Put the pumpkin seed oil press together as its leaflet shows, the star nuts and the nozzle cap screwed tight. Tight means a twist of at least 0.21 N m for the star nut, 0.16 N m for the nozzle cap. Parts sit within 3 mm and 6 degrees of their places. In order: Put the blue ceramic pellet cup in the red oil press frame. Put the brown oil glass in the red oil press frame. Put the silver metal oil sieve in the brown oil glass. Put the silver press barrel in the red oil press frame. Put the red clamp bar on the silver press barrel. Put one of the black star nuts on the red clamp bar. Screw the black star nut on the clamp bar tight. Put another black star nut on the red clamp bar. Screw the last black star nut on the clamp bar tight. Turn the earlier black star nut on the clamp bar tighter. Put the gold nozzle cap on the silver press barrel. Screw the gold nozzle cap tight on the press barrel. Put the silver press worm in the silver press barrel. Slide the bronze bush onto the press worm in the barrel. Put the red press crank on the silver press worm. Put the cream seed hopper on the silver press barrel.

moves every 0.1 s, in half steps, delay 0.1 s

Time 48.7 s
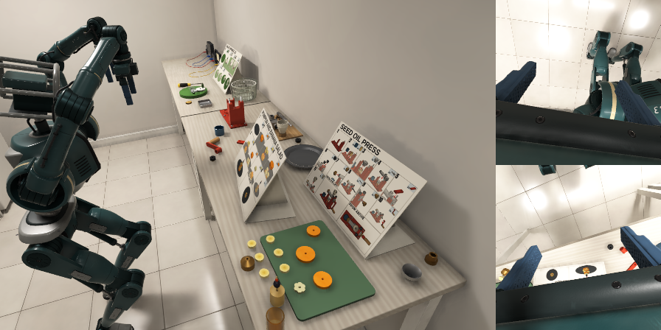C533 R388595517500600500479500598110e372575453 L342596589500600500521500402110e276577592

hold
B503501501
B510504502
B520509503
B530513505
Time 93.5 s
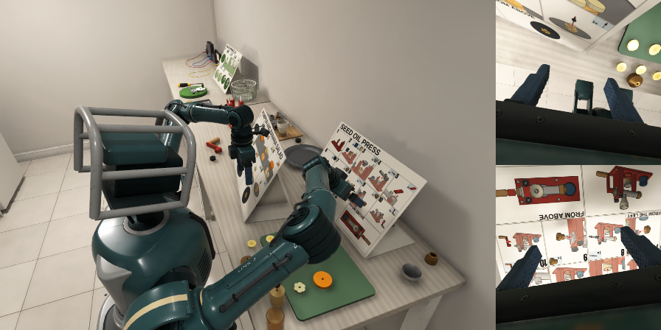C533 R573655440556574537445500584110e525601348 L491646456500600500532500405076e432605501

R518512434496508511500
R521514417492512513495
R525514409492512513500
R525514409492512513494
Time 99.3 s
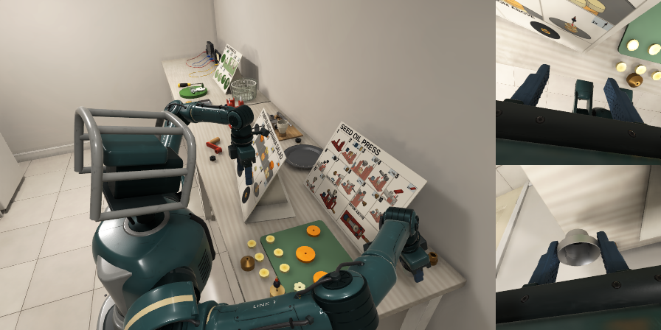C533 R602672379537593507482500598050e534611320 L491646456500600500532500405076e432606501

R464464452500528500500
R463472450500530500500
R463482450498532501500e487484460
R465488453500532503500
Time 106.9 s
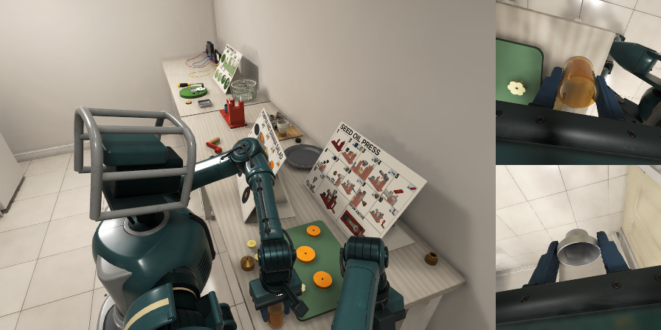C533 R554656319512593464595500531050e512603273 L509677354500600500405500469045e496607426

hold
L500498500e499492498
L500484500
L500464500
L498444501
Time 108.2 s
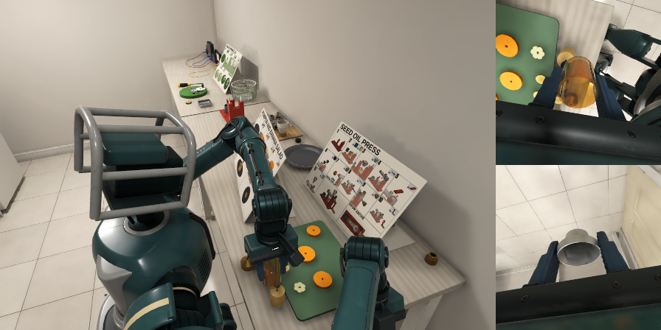C533 R554656319512593464595500531050e512603273 L507652367501600500405501469045e490595440

L489480573e477494567
L492482556
L494486539
L497494520
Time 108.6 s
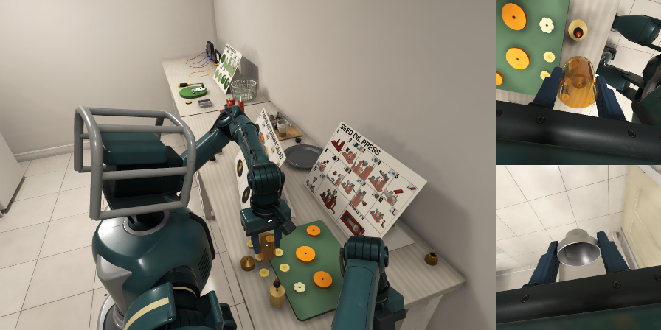C533 R554656319512593464595500531050e512603273 L505647382501600500405501469045e485594455

hold
L500500500
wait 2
B500501500
B500502500
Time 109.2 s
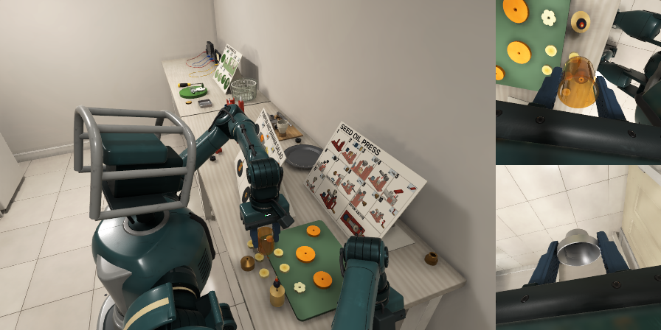C533 R554656319512593464595500531050e512603273 L505647385500600500405500469045e484594457

B499504500
B499505500
B498507500
B498508500
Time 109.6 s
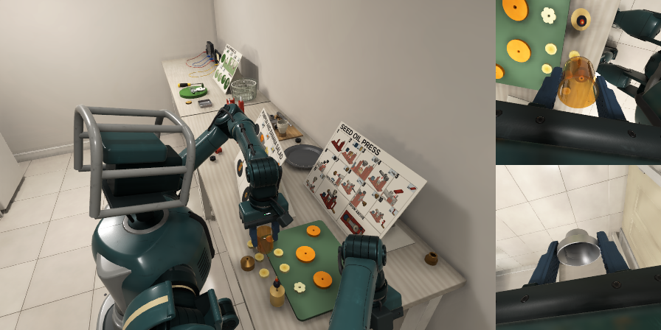C533 R553656320512593464595500531050e511603274 L504647386500600500405500469045e484594458

B498510500
B498511500
B497512500
B497514500
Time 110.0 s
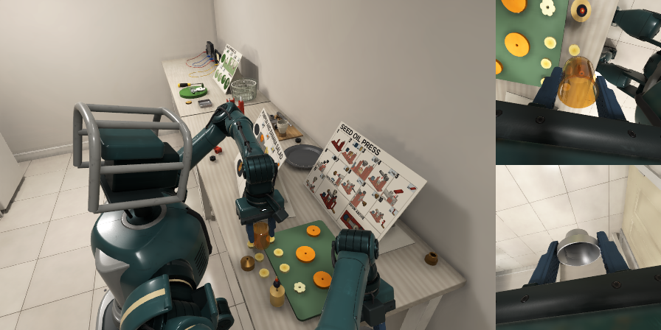C533 R551656324512593464595500531050e509603278 L502647390500600500405500469045e482594462

B497516501
B497517501
B496518500
B495519500
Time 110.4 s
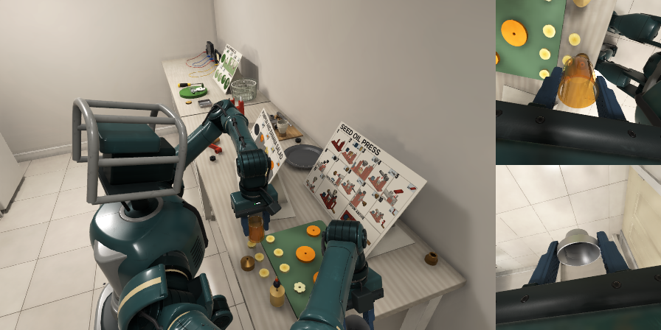C533 R548656330512593464595500531050e505603284 L498647396500600500405500468045e478594468

B495521500
B496522500
B496524500
B495525501
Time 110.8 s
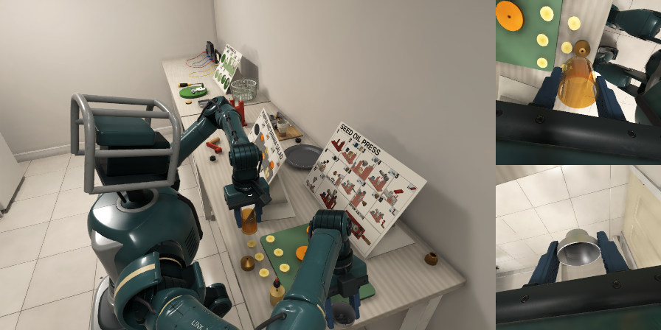C533 R543656338512593464595500531050e500603292 L493647404500600500405500468045e473594476

B494526501
B494526500
B494527500
B494529500
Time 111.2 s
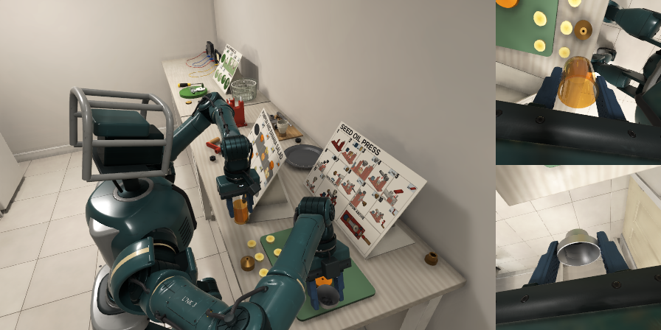C533 R537656349512593464595500532050e495603303 L487647414500600500405500468045e467594486

B494531500
B493531500
B493532501
B493533501
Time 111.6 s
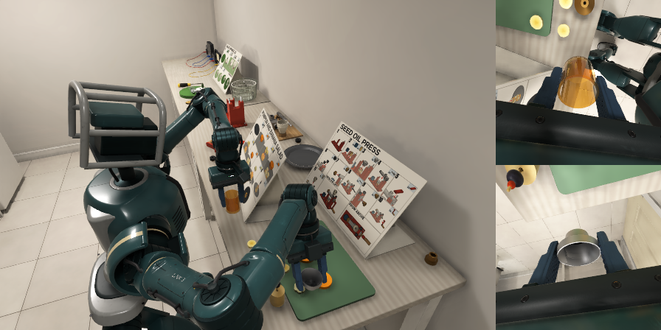C533 R530656361512593464595500532050e488603315 L480647426500600500405500468045e460594498

B493534500
B493535500
B493535501
B492536501
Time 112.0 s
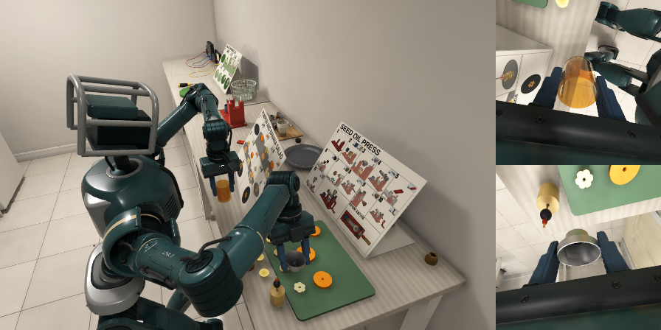C533 R522656374512593464595500532050e480603328 L472647440500600500405500468045e452594512

B492537500
B492537500
B492538501
B492538501
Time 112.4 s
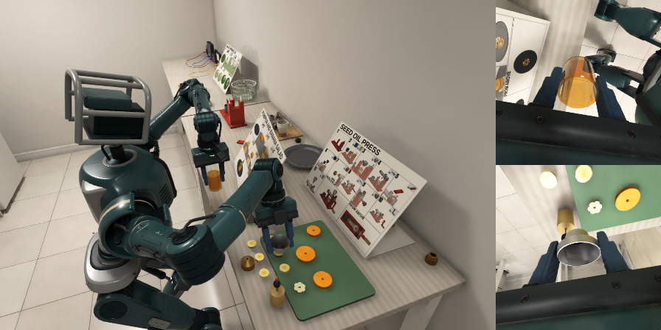C533 R514656389512593464595500532050e472603342 L464647454500600500405500468045e443594526

B492539500
B492539500
B491539500
B491539501
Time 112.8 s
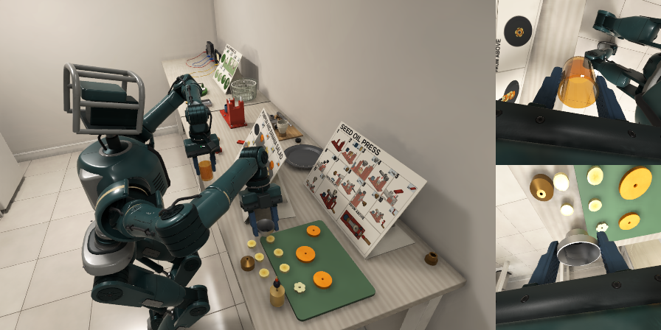C533 R506656402512593464595500532050e463603358 L456647467500600500405500468045e434594542

B491540501
B492540501
B492540500
B492540500
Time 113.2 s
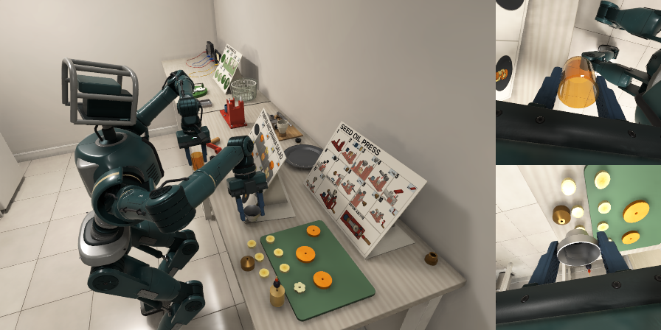C533 R495656420512593464595500532050e454603374 L445647485500600500405500468045e425594557

B491540500
B491540501
B492540501
B492540500
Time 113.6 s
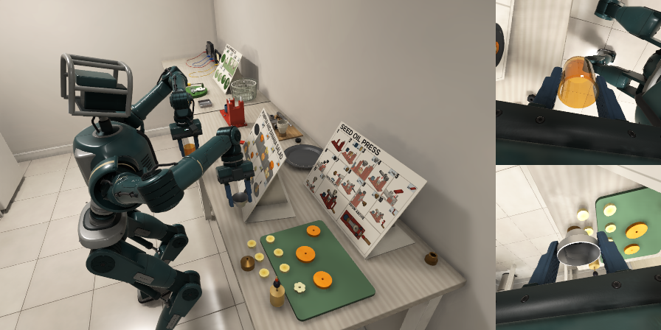C533 R486656436512593464595500532050e444603390 L436647501500600500405500467045e415594573

B492539500
B491539501
B491539501
B492538500
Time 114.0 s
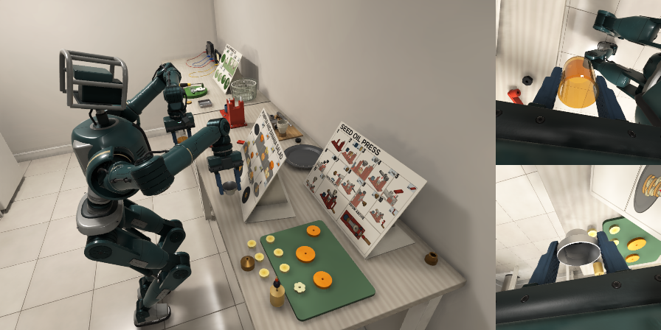C533 R477656452512593465595500533050e435603405 L427647517500600500405500467045e406594589

B492538500
B492537501
B492537501
B493536500
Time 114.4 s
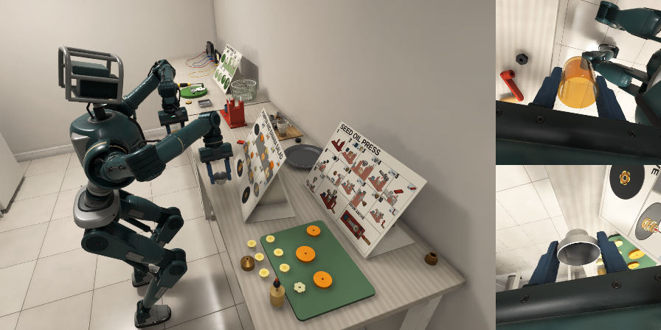C533 R468656467512593465595500533050e426603420 L418647532500600500406500467045e396594604

B493536500
B493535501
B492534501
B493532500
